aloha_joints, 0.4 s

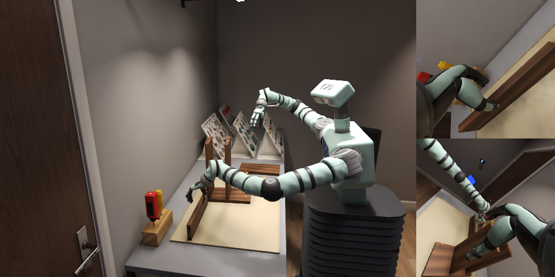R joints 85 85 -44 114 145 -66 0, 437 -149 392, 11 29 -95, 33 89 31, 81, tips 13 -11 103, 18 89 104, 3 89 106. L joints 74 41 -54 67 71 -75 63, 690 183 114, 0 0 -100, -100 1 0, 46, tips 13 -10 105, 18 -69 105, 4 -69 105. Torso joints 229. Base. Camera 349 1390 821, 21 -93 -31, -98 -21 -4
[1.297, 0.711, -0.950, 1.170, 1.232, -1.318, 1.096, 0.57, 0.013, -0.010, 0.105, 0.018, -0.069, 0.105, 0.004, -0.069, 0.105, 1.486, 1.488, -0.772, 1.989, 2.528, -1.150, 0.006, 1.00, 0.013, -0.011, 0.103, 0.018, 0.089, 0.104, 0.003, 0.089, 0.106, 0.229, 0.000, 0.000, 0.000]

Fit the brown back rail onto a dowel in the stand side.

[1.268, 0.688, -0.961, 1.145, 1.189, -1.270, 1.087, 0.57, 0.013, -0.010, 0.105, 0.017, -0.068, 0.105, 0.004, -0.068, 0.105, 1.485, 1.487, -0.773, 1.988, 2.528, -1.150, 0.006, 1.00, 0.013, -0.011, 0.104, 0.018, 0.089, 0.104, 0.003, 0.090, 0.106, 0.229, 0.000, 0.000, 0.000]
